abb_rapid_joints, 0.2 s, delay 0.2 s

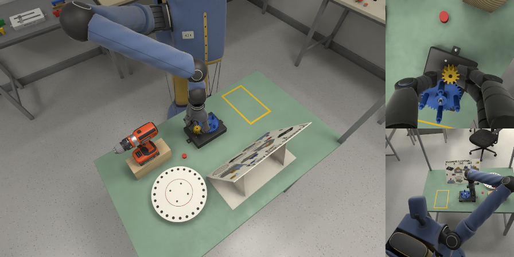R joints 125 30 -125 117 -63 20 -45, 678 -136 929, -1 -1 -100, -80 -60 1, 28, tips 0 -26 176, 15 24 178, -15 24 178. Torso joints 581. Base. Camera 1276 -276 1853, -54 11 -83, 24 97 -3
MoveAbsJ [125.1,29.7,-125.0,116.7,-63.0,20.2,-44.6], vmax, fine, tool0;
g_MoveTo 28.1;
Set_thumb [0.0,-26.2,176.3];
Set_index [15.2,24.4,177.7];
Set_middle [-15.2,24.4,178.1];
Set_torso [580.6];
Set_base [0.0,0.0,0.0];

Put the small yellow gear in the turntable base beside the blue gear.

MoveAbsJ [123.7,29.6,-125.3,116.7,-62.5,18.6,-44.4], vmax, fine, tool0;
g_MoveTo 13.0;
Set_thumb [0.0,-1.0,166.0];
Set_index [15.2,5.5,170.8];
Set_middle [-15.2,4.0,171.1];
